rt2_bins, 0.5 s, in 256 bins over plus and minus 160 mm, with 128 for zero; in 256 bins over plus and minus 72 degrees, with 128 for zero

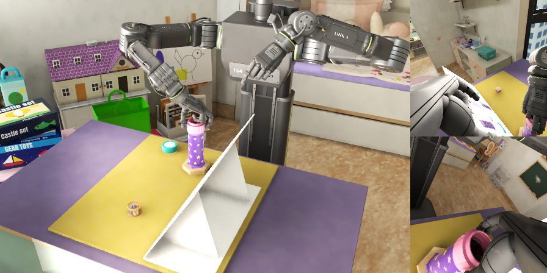R 455 -93 181, 1 -1 -100, -51 86 -1, 66, tips 13 0 104, 20 79 105, 5 79 105, -8 34 55, -18 33 50. L 465 86 386, -11 -49 -87, -98 20 1, 38, tips 12 -5 104, 13 -74 105, 5 -37 62, -9 -34 55, -19 -33 49. Base. Camera 1560 408 868, -79 -33 -52, -39 92 0

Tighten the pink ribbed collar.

0 128 129 128 128 128 134 47 128 128 128 128 128 128 128 128 128 128 128 128 128 128 128 128 128 128 128 128 128 136 128 128 128 128 128 128 128 128 128 128 128 128 128 128 128 128 128 128
